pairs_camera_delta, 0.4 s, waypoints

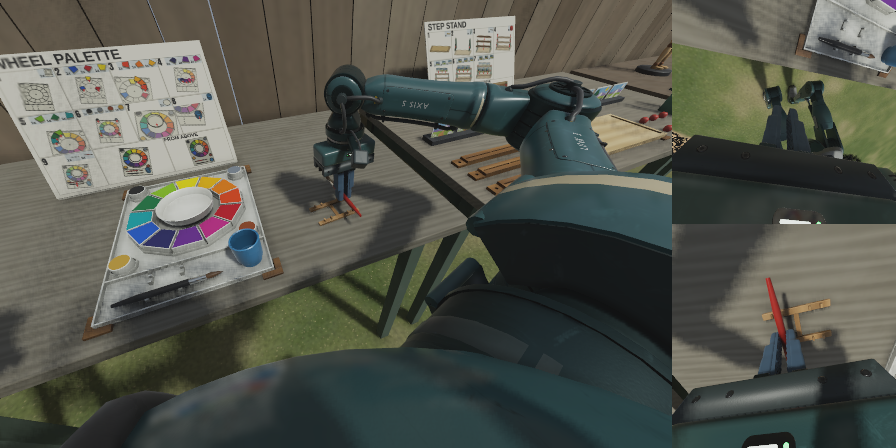R 16 -69 545, 0 70 72, -88 34 -33, 9. L -392 143 216, 27 59 76, 88 -47 5, 9. Base. Head -39 46. Camera 388, 0 -70 -72

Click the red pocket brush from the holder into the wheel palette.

R: position x=-48 y=-14 z=-55 rotation rx=+0.1 ry=+10.7 rz=+10.9 grip=-8 | L: position x=+0 y=+0 z=+0 grip=+1 | base forward=+0 left=+0 turn_left=+0.0 | head pan=+0.1 tilt=+0.0
